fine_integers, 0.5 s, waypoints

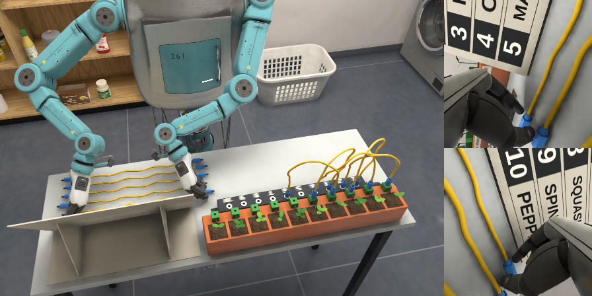R 464 -443 17, 3 -57 -82, 100 1 3, 12, tips 15 27 125, 15 66 126, 7 43 74. L 470 -27 17, 4 57 -82, -100 3 -3, 13, tips 15 -27 124, 15 -66 125, 7 -43 74. Base. Camera 1203 -108 987, -68 13 -72, 20 98 -1
46351,-44294,1687,18680,18613,-5563,1216,1520,2734,12460,1505,6584,12566,663,4315,7444,47035,-2720,1651,-18397,18803,5509,1270,1519,-2724,12403,1525,-6641,12549,654,-4347,7417,0,0,0

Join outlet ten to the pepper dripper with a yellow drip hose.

46316,-44274,1258,18674,18619,-5560,1236,1533,2698,12468,1486,6587,12567,658,4323,7463,47033,-2681,1313,-18398,18808,5494,1299,1470,-2678,12451,1514,-6618,12547,611,-4345,7369,0,9,0
